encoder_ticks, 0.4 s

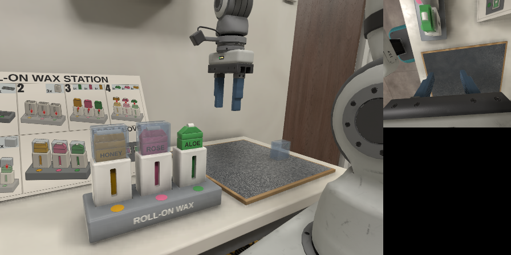R joints 18 2 127 0 51 -99, 407 -111 203, 0 0 -100, 99 -15 0, 56. Torso joints 480. Camera 27 303 261, 76 -61 -21, -62 -78 3
2250,2072,3489,2050,2632,916,56,480

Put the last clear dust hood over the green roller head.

2382,2136,3447,2050,2606,774,56,480
